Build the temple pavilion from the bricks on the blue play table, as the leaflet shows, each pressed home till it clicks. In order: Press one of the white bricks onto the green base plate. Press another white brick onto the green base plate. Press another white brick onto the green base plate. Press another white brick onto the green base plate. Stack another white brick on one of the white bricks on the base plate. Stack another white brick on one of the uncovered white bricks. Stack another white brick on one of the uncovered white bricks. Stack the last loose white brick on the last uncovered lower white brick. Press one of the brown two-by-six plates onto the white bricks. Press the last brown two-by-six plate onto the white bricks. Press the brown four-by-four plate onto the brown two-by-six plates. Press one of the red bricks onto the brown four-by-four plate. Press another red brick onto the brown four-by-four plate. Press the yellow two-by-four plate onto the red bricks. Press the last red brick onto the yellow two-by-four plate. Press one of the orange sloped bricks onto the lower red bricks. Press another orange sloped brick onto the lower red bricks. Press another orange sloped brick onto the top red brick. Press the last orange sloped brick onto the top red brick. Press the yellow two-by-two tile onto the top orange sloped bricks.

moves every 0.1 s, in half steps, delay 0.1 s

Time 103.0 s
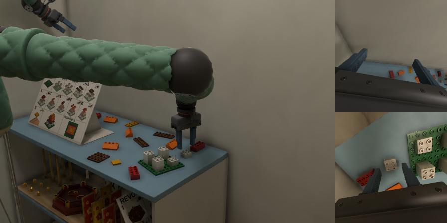C519 R517650581500600500417500444050e509548463 L378553721565564542565482426110e359427612

R499522501
R497532503
R499532501
R497528500
R497518500
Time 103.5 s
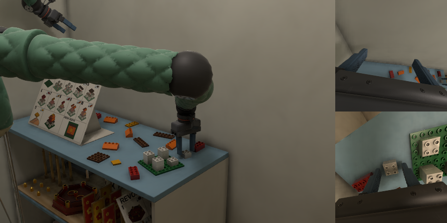C519 R517656581500600500417500444050e510550465 L378553721565564542565482426110e359427612

R497506500
R497500500
hold
R497496500500500500460
R497496500500500500460
R497496500500500500460
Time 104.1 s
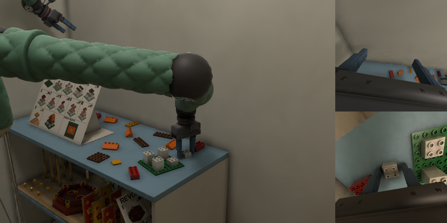C519 R517659581500600500417500444050e510552466 L378553721565564542565482426110e359427612

R497496500500500500460
R497496500500500500469
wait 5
R497480497
R493464490
R478448471
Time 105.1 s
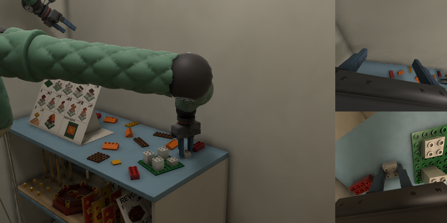C519 R517659581500600500417500444030e510551466 L378553721565564542565482426110e359427612

R461444448e487478445
R448452433e481484434
R447468429e479486435
R455490440
R467504457
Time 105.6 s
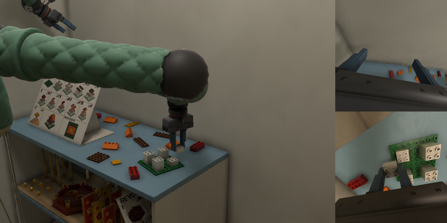C519 R509648570500600500417500444030e505547450 L378553721565564542565482426110e359427612

R478514476
R491516492500500500500
R496510499
hold
hold
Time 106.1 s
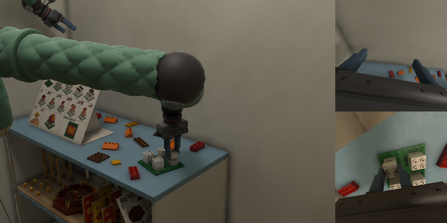C519 R503651562500600500417500444030e503548445 L378553721565564542565482426110e359427612

hold
R500498500
R500500500
R499504501
R497506500
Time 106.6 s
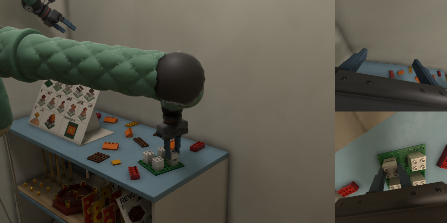C519 R504651562500600500417500444030e503548445 L378553721565564542565482426110e359427612

R497510500
R497510500
R497512500
R497514500
hold
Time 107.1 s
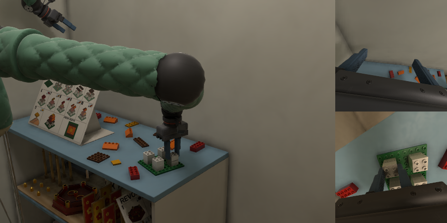C519 R504653562500600500417500444030e504548446 L378553721565564542565482426110e359427612

hold
R497504500
R497500500
R497498500
hold
hold
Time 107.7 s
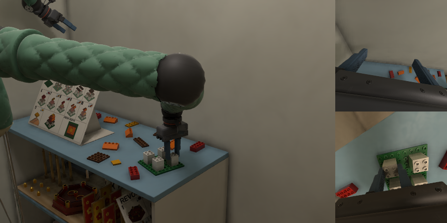C519 R504653562500600500417500444030e504549446 L378553721565564542565482426110e359427612

R496498499500500500514
R496498499500500500512
hold
hold
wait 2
R499488501
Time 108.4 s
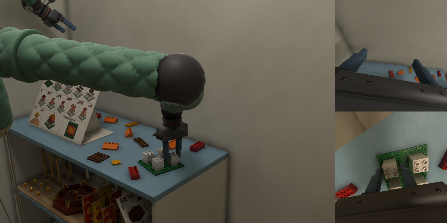C519 R503653562500600500417500444042e504549446 L378553721565564542565482426110e359427612

R497476500
R496464504
R489462511
R478466531500502500508
R464478554e523498562
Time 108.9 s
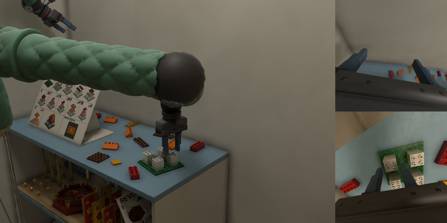C519 R502647564500600500417500444042e503547445 L378553721565564542565482426110e359427612

R451490576500504500500e531500586
R443496587500506500500
R439500591500506500500
R439502591500506500500
R438502593e521516616
